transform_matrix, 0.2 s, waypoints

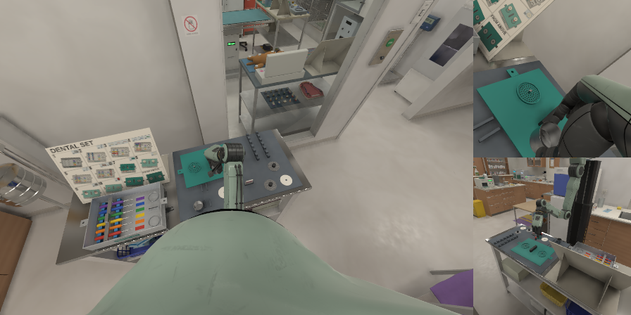R 560 46 974, 1 -1 -100, 84 55 0, 23, tips 20 27 149, 20 84 150, 8 54 76, -14 52 68. Base. Camera 101 -8 1699, 57 -6 -82, -11 -99 0
matrix: -0.548 0.836 0.006 0.560 0.836 0.548 -0.013 0.046 -0.014 -0.002 -1.000 0.974; gripper: 0.023; thumb: 0.020 0.027 0.149; index: 0.020 0.084 0.150; middle: 0.008 0.054 0.076; ring: -0.014 0.052 0.068
base: 0.000 0.000 0.000

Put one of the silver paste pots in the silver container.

matrix: -0.599 0.801 -0.001 0.547 0.801 0.599 -0.003 0.097 -0.002 -0.003 -1.000 0.974; gripper: 0.008; thumb: 0.021 0.040 0.146; index: 0.021 0.073 0.148; middle: 0.008 0.055 0.076
